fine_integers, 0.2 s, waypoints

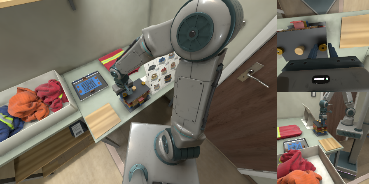R 325 278 136, 0 0 -100, -68 73 0, 36. Base. Head 6 57. Camera -7 157 703, 54 5 -84, 10 -100 0
32471,27847,13611,11523,-29220,6,3625,0,0,0,991,10003

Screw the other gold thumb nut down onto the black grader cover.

32420,27862,13638,11342,-29288,-25,25,4,8,-2,982,10003
